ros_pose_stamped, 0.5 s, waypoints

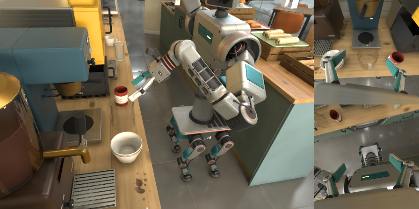R 343 16 1377, 0 0 -100, 0 -100 0, 144. L 598 406 1109, 76 -4 -65, -17 -98 -14, 137. Camera 657 1133 1582, -18 -78 -60, -98 19 5
right_pose: {position: {x: 0.3427, y: 0.0159, z: 1.3772}, orientation: {x: -1.000, y: 0.001, z: 0.000, w: 0.002}}
right_gripper: {position: 0.1439}
left_pose: {position: {x: 0.5981, y: 0.4063, z: 1.1085}, orientation: {x: -0.903, y: 0.108, z: -0.416, w: 0.026}}
left_gripper: {position: 0.1365}

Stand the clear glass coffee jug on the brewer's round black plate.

right_pose: {position: {x: 0.3425, y: 0.0160, z: 1.3771}, orientation: {x: -1.000, y: 0.001, z: 0.000, w: 0.001}}
left_pose: {position: {x: 0.5911, y: 0.4090, z: 1.0687}, orientation: {x: -0.867, y: 0.116, z: -0.481, w: -0.062}}
left_gripper: {position: 0.1440}
